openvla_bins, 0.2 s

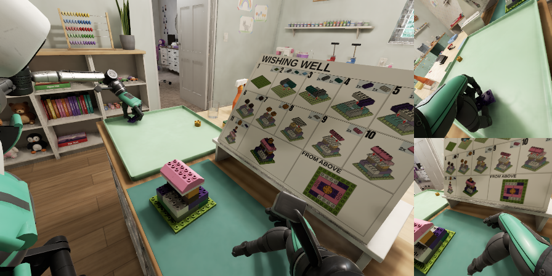R 97 181 364, -51 37 77, 71 -31 63, 96, tips 15 -12 123, 21 106 124, 4 106 125, -13 107 122, -28 104 102. L -359 -86 920, -2 88 48, -96 -15 22, 16, tips 17 -25 106, 17 -67 108, 6 -44 65, -10 -41 58, -22 -41 52. Camera 393, 4 -88 -48

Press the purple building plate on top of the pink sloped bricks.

128 128 128 128 128 128 255 128 128 128 128 128 128 128 128 128 128 128 128 128 128 128 128 122 125 128 128 129 31 128 128 128 128 128 128 128 128 128 128 128 128 128 128 128
